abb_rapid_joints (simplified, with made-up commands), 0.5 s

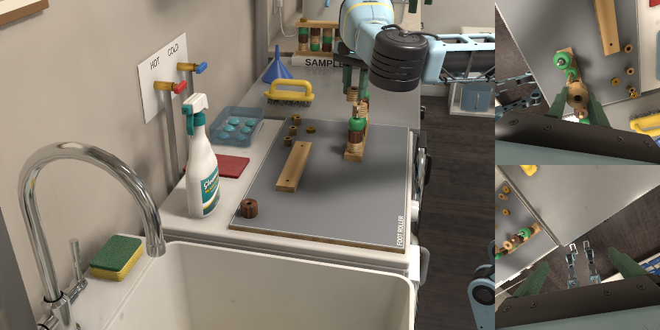R joints 132 20 -78 97 -69 106 -99, 428 -56 1173, 0 0 -100, 0 -100 0, 110. L joints 119 56 -88 113 95 -95 -43, 457 273 1018, 1 0 -100, 98 -18 1, 36. Torso joints 439. Base. Camera -92 1441 1509, 53 -69 -48, -80 -59 -3
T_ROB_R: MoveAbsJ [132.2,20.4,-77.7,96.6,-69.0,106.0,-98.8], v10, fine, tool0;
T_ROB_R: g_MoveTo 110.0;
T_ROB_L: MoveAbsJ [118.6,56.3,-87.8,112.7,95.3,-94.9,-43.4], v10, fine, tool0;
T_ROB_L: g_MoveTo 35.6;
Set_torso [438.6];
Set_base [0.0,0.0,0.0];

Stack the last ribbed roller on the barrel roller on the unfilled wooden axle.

T_ROB_R: MoveAbsJ [132.3,20.4,-77.6,96.7,-69.0,106.0,-98.7], v10, fine, tool0;
T_ROB_L: MoveAbsJ [118.2,57.1,-87.4,114.6,95.4,-94.8,-43.0], v20, fine, tool0;
T_ROB_L: g_MoveTo 25.7;
Set_base [-0.2,0.1,0.0];
